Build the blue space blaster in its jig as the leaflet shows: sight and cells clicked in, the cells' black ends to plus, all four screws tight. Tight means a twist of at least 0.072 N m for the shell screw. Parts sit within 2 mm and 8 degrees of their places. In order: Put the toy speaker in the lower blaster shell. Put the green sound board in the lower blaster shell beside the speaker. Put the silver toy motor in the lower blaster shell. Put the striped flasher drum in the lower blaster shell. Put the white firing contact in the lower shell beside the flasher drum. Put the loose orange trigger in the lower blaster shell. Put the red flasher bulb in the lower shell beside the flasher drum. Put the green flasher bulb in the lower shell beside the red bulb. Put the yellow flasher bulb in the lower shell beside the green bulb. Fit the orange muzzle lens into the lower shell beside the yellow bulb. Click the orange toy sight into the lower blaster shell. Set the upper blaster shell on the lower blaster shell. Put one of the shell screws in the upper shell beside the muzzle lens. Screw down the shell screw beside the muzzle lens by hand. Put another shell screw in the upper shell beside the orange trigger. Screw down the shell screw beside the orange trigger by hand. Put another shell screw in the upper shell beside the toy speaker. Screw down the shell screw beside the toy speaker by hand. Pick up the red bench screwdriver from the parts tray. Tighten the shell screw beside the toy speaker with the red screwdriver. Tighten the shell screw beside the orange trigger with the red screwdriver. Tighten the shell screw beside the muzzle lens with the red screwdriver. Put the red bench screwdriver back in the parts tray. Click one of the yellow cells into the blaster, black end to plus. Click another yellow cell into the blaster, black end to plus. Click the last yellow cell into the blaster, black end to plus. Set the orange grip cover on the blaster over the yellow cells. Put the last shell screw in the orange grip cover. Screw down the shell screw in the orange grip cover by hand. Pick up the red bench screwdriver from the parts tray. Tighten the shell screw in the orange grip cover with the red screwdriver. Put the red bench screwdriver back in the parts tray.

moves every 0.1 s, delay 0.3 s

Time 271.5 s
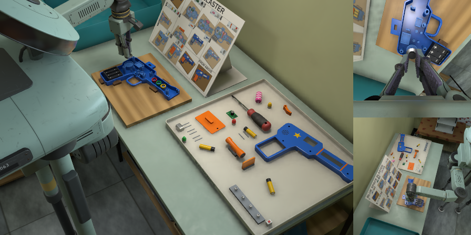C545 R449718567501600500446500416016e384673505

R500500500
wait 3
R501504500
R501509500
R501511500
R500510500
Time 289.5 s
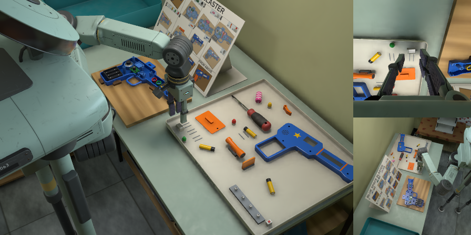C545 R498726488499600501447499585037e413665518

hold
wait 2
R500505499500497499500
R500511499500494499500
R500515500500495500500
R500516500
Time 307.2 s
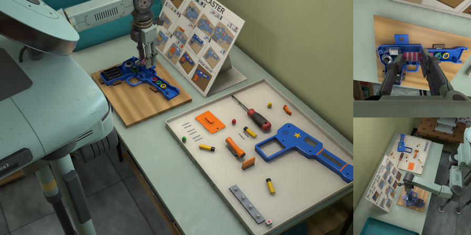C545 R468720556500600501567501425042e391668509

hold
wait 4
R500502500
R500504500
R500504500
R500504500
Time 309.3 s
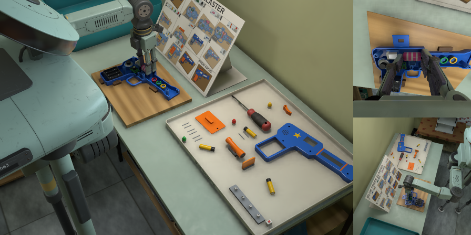C545 R467728556500600501567501426046e390672509

R500487500
R501494500
hold
hold
hold
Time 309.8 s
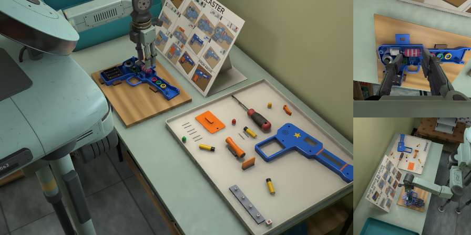C545 R467721556500600501567501426046e391669508

R503496494500502500480
R507491485499505501500
R516490470499509502500
R524492456498514503500
R528495449498517503500
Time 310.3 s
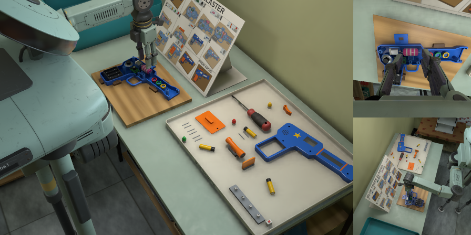C545 R468720555500600501566501425046e391668508

R529498446498518504500
R530499443498518504500
R530499444497518504500
R530499444497518504500
R530500444498518504500
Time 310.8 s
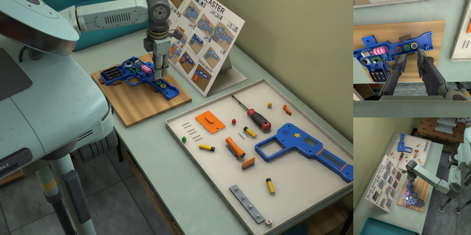C545 R482717531494600499543502410026e397664510

R530500444499518504500
R530500444499518504500
R530499444499518504500e555497510
R530499444499518504500e561508511
R530500445499518504500e565506505
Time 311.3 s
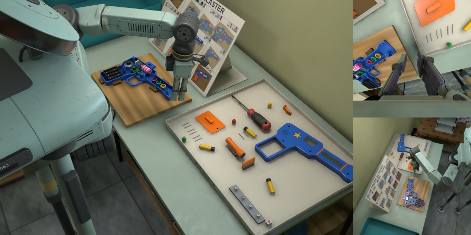C545 R498716502486599500511502401026e415658516

R530500445500518504500
R531499444500518503500
R530499445500517503500
R530500445501518503500
R530500444501518503500
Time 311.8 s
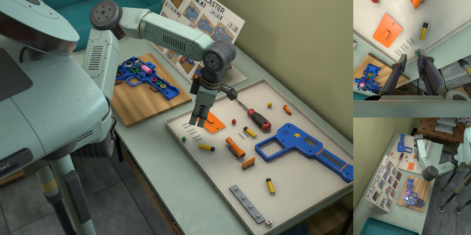C545 R513716476479598505481501402026e448657518

R530499445501518503500
R531499445501518503500
R531500445502518503500
R530500445502518503500
R530500445502518502500
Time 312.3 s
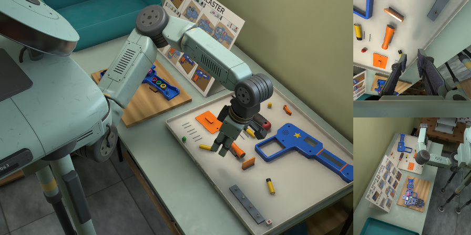C545 R531716444475596516448501415026e483654505

R530501447503518502500
R529505449503517502500
R529509450503516501500e529509443
R524515459502514501500e521509452
R519518468501511500500
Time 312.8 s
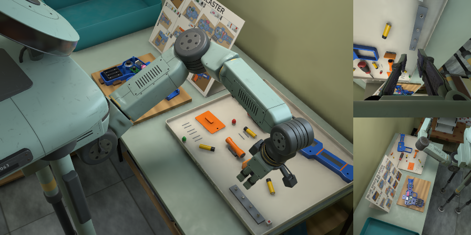C545 R547716416477593528423500436026e510656478

R512519481501507500500
R506517492
R503510499
R502504501499500499500
R501501501
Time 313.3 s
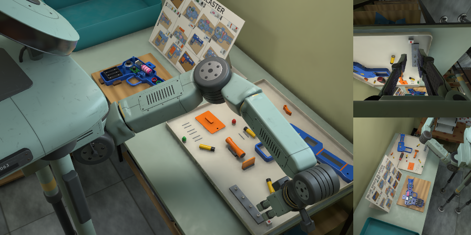C545 R557724398480591536412500452026e522662454

hold
hold
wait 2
R500505500500503500500
R501511500500505500500
R501516500
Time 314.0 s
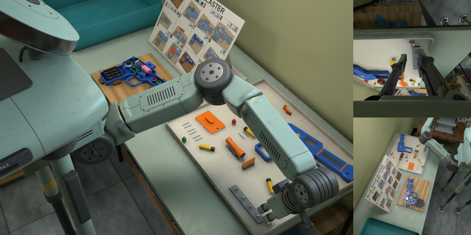C545 R557726398481592535412500452026e523664454

R501516500
R500514500
R500511500
R500508500
R500505500
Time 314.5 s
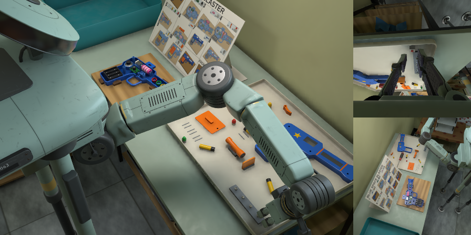C545 R558732398483592536410500456026e523666454

hold
hold
R500500500500500500474
hold
hold
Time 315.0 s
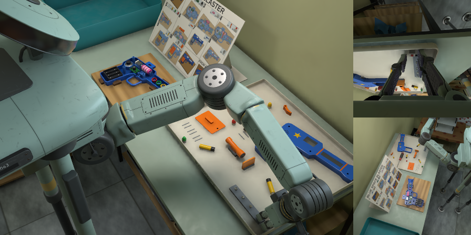C545 R558735398483592536410500456026e524668454

hold
hold
hold
hold
hold
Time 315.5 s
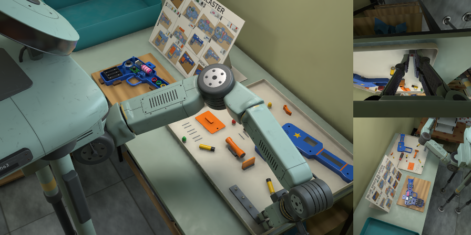C545 R558735398483592536410500456013e524668454

R500495500
R500488500
R500481500
R500477500
R500481500
R500487500
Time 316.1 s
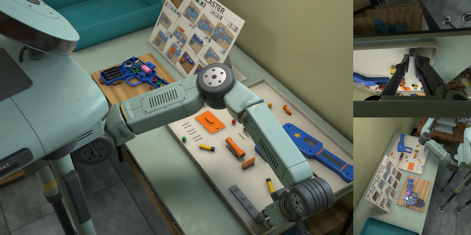C545 R558733398483592536410500456013e524667454

R500494500
hold
hold
hold
R498491503499501500500
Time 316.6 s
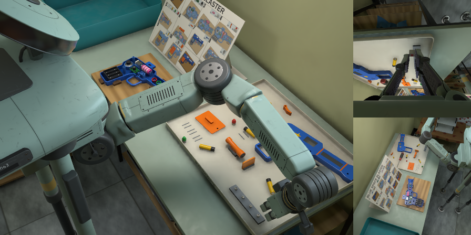C545 R557725398483592536410500456013e522663454

R495482509499502500500
R487477525498505499500
R479478541497508499500
R473485552496511499500
R470492557496512500500
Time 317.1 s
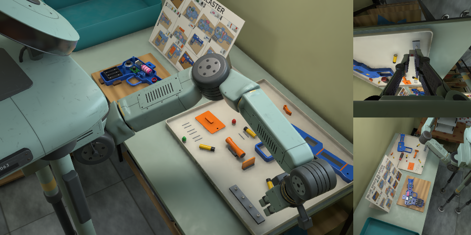C545 R556720401484592535409500459013e521661456

R470497559497512500500
R470499559497512500500
R469500559496512500500
R468501559496512501500
R469501559496512501500
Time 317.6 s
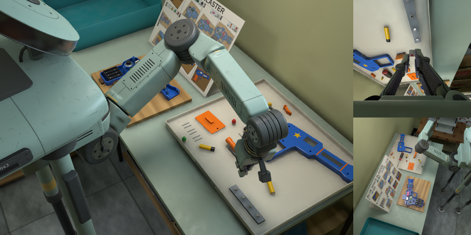C545 R541714428494595531402501478013e504654486

R469500559497512501500
R468500559497512501500e429518539
R468500559497512501500e422513530
R468500559498512501500e418510521
R468500558498513501500e418509511
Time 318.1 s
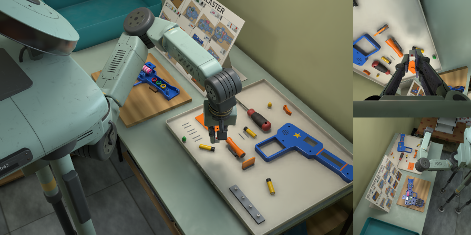C545 R526714456500597525400501498013e473661514

R468501557499513501500e418505501
R468500557500513500500e423509495
R466500557501513500500e425507487
R466500556502514500500e432513484
R464500557504514499500e439523482
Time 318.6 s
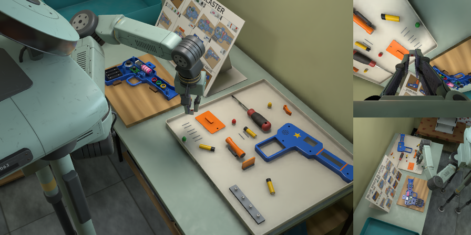C545 R506714489505598520403500523013e430667522

R464499556504514498500e445531482
R465500554505514498500
R464500556505515498500
R464500556506515497500
R465500554506515496500
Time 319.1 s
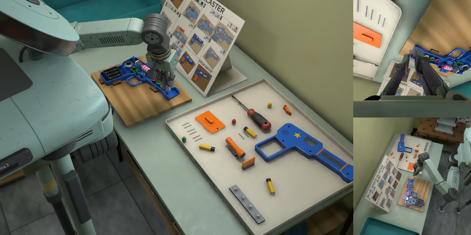C545 R487714518513597522412501547013e395677514

R467504550506514496500
R471509543505512496500
R480516532504509497500
R488521521503506498500
R495521509502503499500
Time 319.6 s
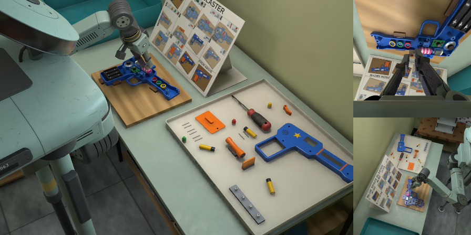C545 R468715545525593526427501569013e377694502

R498518503
R500510501
R500504500
hold
hold
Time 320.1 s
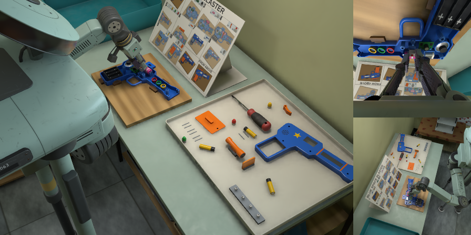C545 R463724553530592527433500574013e372705497

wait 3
R501502500
R501504501
R500505500
R500504500
hold
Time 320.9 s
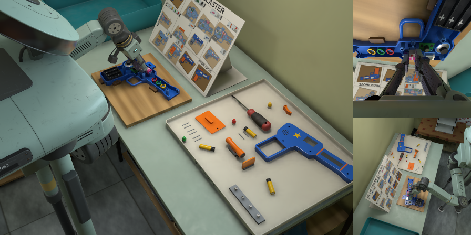C545 R463725553530592527433500574013e372705497

R501502501
R500502501
R499501500
R499501499
R500501499500500501500
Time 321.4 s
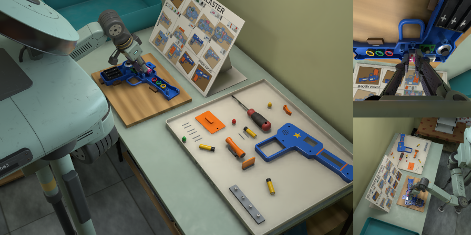C545 R464727553530592527433500574013e372706496

hold
R501501500
hold
R500500500
hold
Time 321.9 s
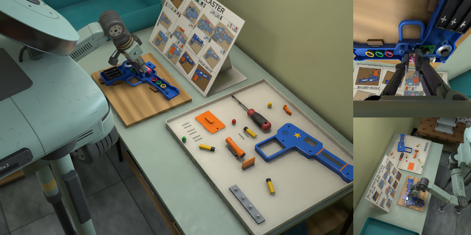C545 R463727553529592527433500574013e372706496

hold
hold
R500500500500500500514
R500500500500500500506
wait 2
R500499500
R500492500
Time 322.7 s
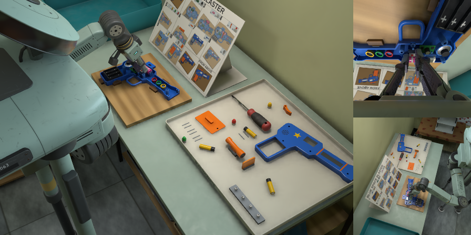C545 R463728553529592527433500574016e372706496

R500485500
R500482500
R500484500
R500491500
hold
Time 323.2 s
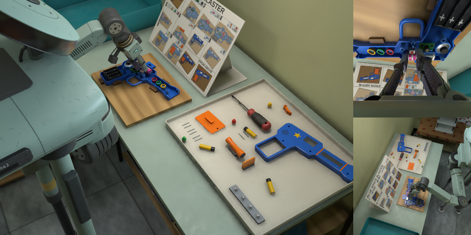C545 R464724553529592527433500574019e373704497

hold
hold
R506494497500498500505
R515489493499496501500
R531488485497491502500
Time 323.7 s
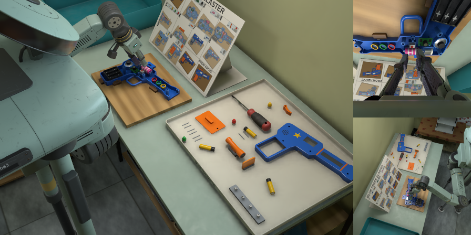C545 R464720553529592527433500574019e373701498

R545491478496486503497
R556495473496483504500
R557498473496483504500
R559499472495482503500e562475532
R559499471494482503500e564466524
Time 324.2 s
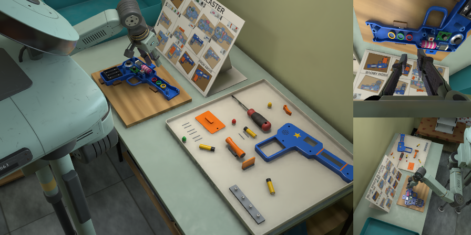C545 R479715546522594527422500563022e382693506

R559500472494483502500e564463516
R558500473495484502500e565470511
R559500474495484501500
R561501474494483501500
R559501476494484500500
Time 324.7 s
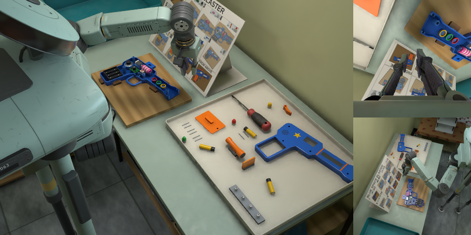C545 R510715532508597522406499535021e413675521

R561501477495485500500
R561501479495485500500
R563502480495485499500
R562503482495486499500
R561504483495487498500
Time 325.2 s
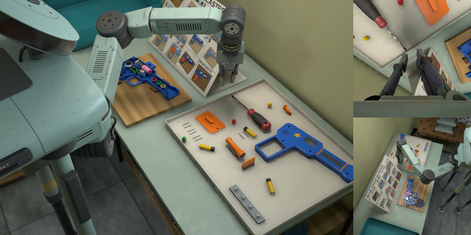C545 R542715519500599514400499507021e450668523

R560507484495487498500
R558510485496488498500
R551515487497490498500
R539519490498492498500
R524520495499495498500
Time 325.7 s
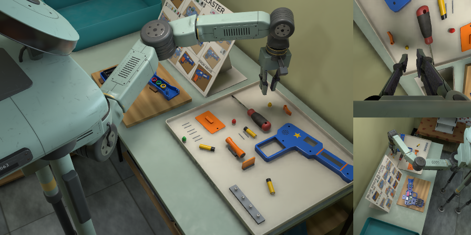C545 R575718510498600503402499481021e484671512

R512517499
R504511501500499499500
hold
R500501501500500499500
hold
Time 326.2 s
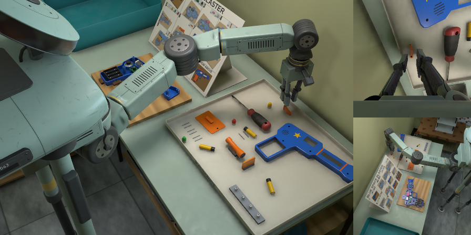C545 R590726506499600500404499471021e501677501

hold
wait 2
R499506501
R499511501500501500500
R499516501
R500516501
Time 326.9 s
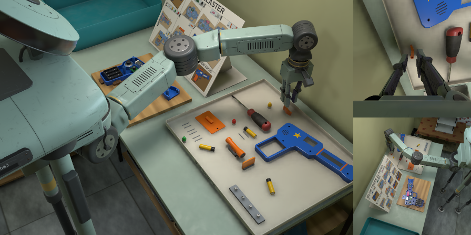C545 R590727506500600500404500471021e500677502

R500515500
R500511500
R500508500
R500505500
hold
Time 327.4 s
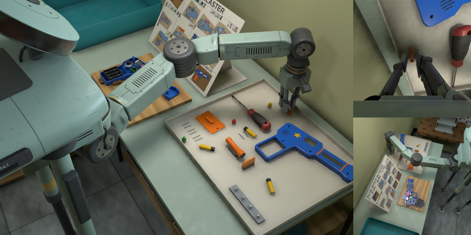C545 R589734507500600500404500472021e500681503

hold
R500500500500500500479
hold
hold
hold
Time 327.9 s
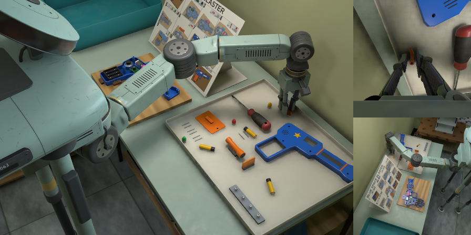C545 R589736507500600500404500472021e499682503

hold
hold
hold
hold
R500495500
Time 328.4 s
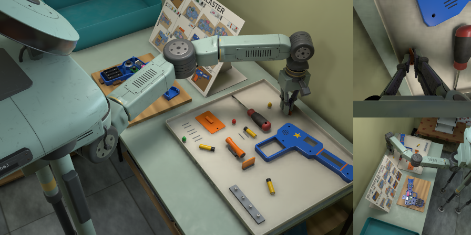C545 R589736507500600500404500472009e499682503

R500488500
R500481500
R500477500
R500480500
R500487500
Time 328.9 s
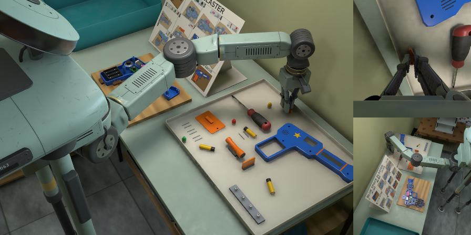C545 R589733507500600500404500472009e499681503

R500495500
R500498500
hold
hold
R497491501
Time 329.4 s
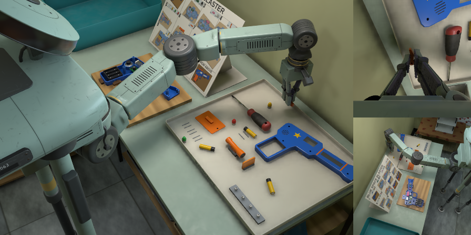C545 R589726507500600500404500472009e500677502

R491483503500502500500
R474477508500506500500
R458478513500509500500
R446484517499511500500
R440492518498513501500
R437497519498514502500
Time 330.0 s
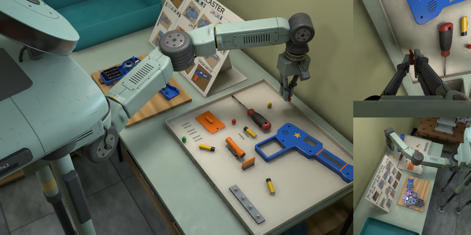C545 R585720508500600501403500476009e495674505

R438498519499514502500
R438500519499514501500
R438500520499514501500
R438500520499514501500
R438501521499514501500e439495503
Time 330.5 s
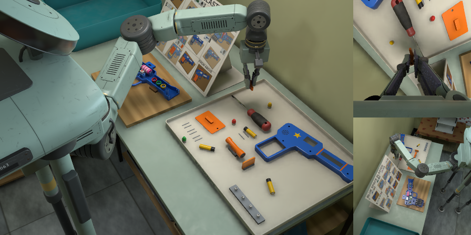C545 R554715517500600500400500499009e465671520

R437501521499514501500e439496499
R438500522500514501500e441501496
R439500522500514501500e443502492
R438501522500514501500e443495486
R438500522499515501500e445497483
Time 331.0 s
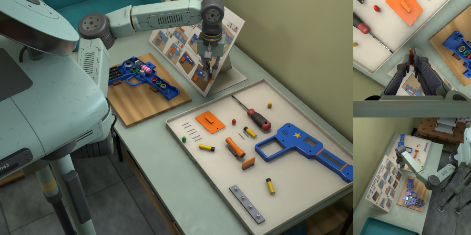C545 R525715526500600499402500521009e432671524

R438500523500515501500
R438501523500514501500e451500478
R440501522500514501500e454497475
R442502521500513500500e459502476
R449506519500512500500
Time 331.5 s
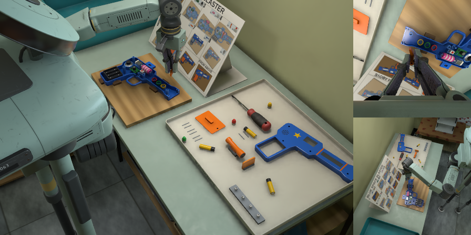C545 R489715537500600500412500548009e403672516

R462512514500509501500
R474517509500506501500
R486518505
R495516502500501500500
R499510501
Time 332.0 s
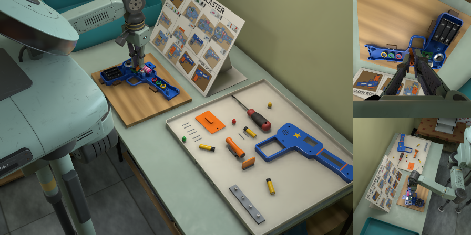C545 R461718547500600500425500566009e383675505

R500504500
hold
hold
hold
hold
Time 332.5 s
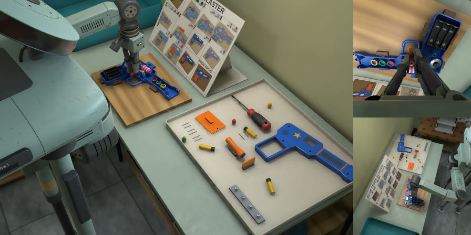C545 R457724548500600500427500568009e381679503

hold
R500502500
R500503500
R500504500
R500503500
R500502500
R501502501
R500502501
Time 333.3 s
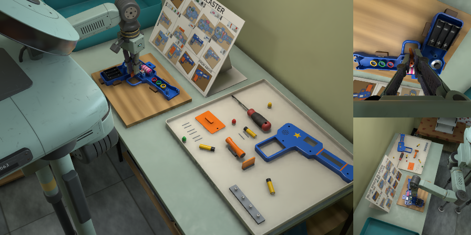C545 R457725548500600500427500568008e381679503

hold
R499501500
hold
R500501499
R501501499
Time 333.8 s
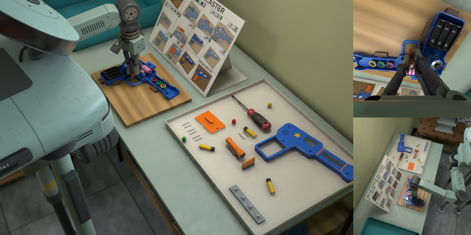C545 R457726548500600499427500568008e381680504

R501503500
R500506501
R500507500
R500506500
R500503500
